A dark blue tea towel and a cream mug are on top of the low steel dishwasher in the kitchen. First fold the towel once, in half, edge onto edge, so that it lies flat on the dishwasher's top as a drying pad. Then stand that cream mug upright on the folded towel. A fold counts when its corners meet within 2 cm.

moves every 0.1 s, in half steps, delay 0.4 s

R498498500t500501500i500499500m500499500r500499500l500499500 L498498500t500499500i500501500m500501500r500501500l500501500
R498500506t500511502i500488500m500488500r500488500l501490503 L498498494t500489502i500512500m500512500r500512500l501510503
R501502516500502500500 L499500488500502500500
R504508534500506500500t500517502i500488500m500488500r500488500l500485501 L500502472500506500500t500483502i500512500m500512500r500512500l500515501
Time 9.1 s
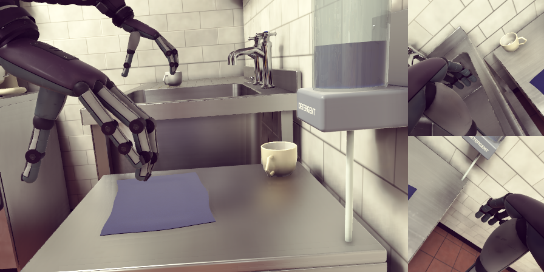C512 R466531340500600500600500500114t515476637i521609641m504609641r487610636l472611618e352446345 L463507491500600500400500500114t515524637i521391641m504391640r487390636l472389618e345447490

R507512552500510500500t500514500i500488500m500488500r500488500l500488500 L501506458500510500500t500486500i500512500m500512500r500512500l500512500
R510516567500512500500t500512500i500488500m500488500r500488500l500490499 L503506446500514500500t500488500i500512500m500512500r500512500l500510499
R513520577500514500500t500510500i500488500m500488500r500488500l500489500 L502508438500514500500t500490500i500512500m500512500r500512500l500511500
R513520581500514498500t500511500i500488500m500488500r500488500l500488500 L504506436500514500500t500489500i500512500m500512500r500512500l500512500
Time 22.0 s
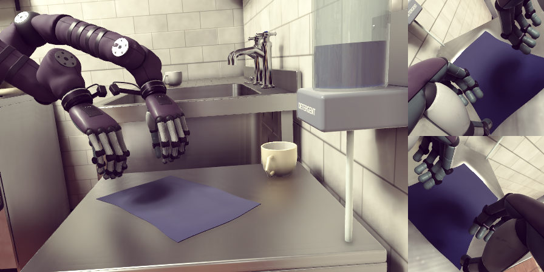C512 R446557426500600500579500439036t515516640i521567641m504567640r488569636l473571621e343461418 L473557448500600500451500587036t515484640i521432641m504432640r488431636l473429621e382471501

R500542496 L500542496
R498530496 L498528498
R498520498 L498520498
hold
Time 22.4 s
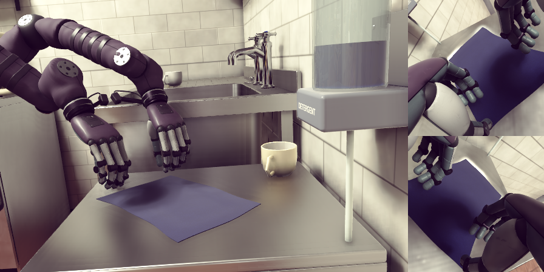C512 R447565425500600500579500439036t515516640i521567641m504567640r488569636l473571621e345465423 L473565448500600500452500588036t515484640i521432641m504432640r488431636l473429621e385475502

Rt501500500
hold
Ri500501500
hold
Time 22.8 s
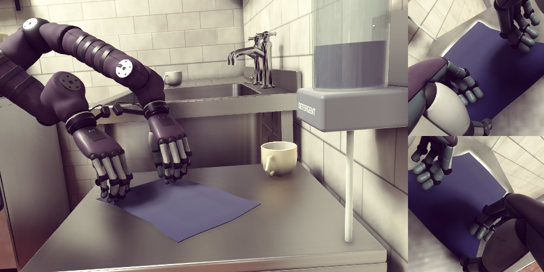C512 R447570425500600500579500438036t514516640i521567641m504567640r488569636l473571621e346467425 L474570448500600500452500588036t515484640i521433641m504433640r488431636l473429621e386476502

hold
R498504498t501505500i500496500m500495500r500495500l500495500 Lt500495500i500504500m500504500r500505500l500505500
R498502498 L498502500
Ri500496500r500495500l500495500 Li500504500m500504500r500505500l500505500
Rt500504500i500496500m500495500r500495500l500495500 Lt500495500i500498501m500504501r500505500l500505500
Rt500504500i500496500r500495500l500495500 Lm500504501r500505500l500505500
Ri500496500m500495500r500495500l500495500 Lt500495500m500505500r500505500l500505500
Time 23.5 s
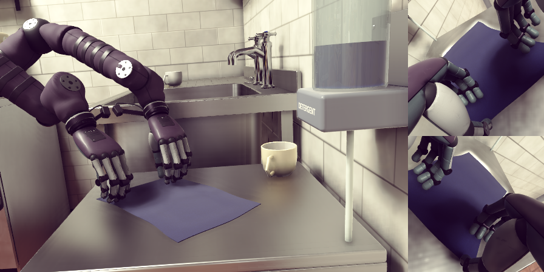C512 R447570425500600500579500438032t515518639i521566640m504565640r488566636l473569621e346467425 L474570448500600500452500588033t515482640i521435640m504435640r488434636l473431621e386476502

Rt500504500i500496500m500495500r500495500l500495500 Lt500495500i500497500m500505500r500505500l500505500
Rt500504500i500496500m500495500r500495500l500495500 Lt500495500m500505500r500505500l500505500
Rt500504500i500496500m500495500r500495500l500495500 Lt500495500m500505500r500505500l500505500
Rt500504500i500496500m500495500r500495500l500495500 Lt500495500m500505500r500505500l500505500
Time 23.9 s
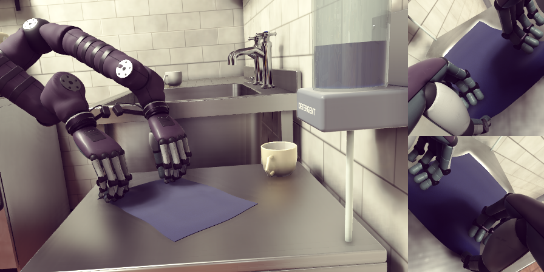C512 R447570425500600500579500438024t515522639i521561640m504560640r488560636l473563621e346467425 L474570448500600500452500588025t515478640i521437640m504439641r488440636l473437621e386476502

Rt500504500i500496500m500495500r500495500l500495500 Lt500494500m500505500r500505500l500505500
Rt500504500i500495500m500495500r500495500l500495500 Lt500493499m500501500r500505500l500505500
Rt500505500i500495500m500495500r500495500l500495500 Lt500496499m500501500r500496500l500496500
Rt500505500i500495500m500495500r500495500l500495500 Lt500492498i500503500m500502499r500495500l500495500
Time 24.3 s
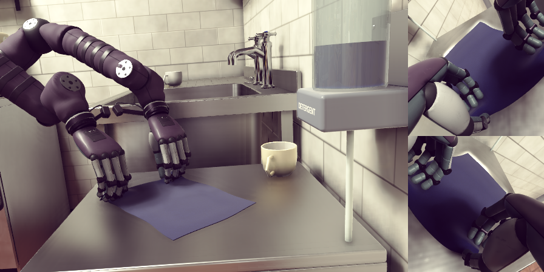C512 R447570425500600500579500438014t515526639i521557640m504554640r487554636l473556621e346467425 L474570448500600500452500588021t515474640i521434640m504444641r488446636l473444621e386476502

Rt500506500i500495500m500495500r500495500l500495500 Lt500492497i500504499m500503499
Rt500506500i500494500m500494500r500496500l500496500 Lt500492498
Rt500503500i500494500
Rt500502499i500494499m500496499
